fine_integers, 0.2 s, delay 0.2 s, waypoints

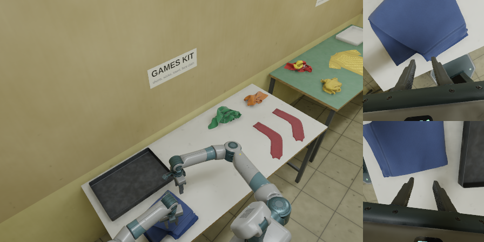R 628 -98 153, 1 0 -100, 95 -31 1, 52. L 491 91 151, 6 0 -100, -42 -91 -3, 44. Base. Camera -104 459 1625, 55 -46 -70, -69 -72 -6
62814,-9818,15324,25364,18464,84,5228,49072,9099,15061,-30534,6733,-872,4380,0,0,0

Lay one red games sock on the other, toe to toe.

57465,-12849,18091,26417,17021,-38,5228,48259,18084,18021,-30078,8177,-1097,4380,23,-5,-1
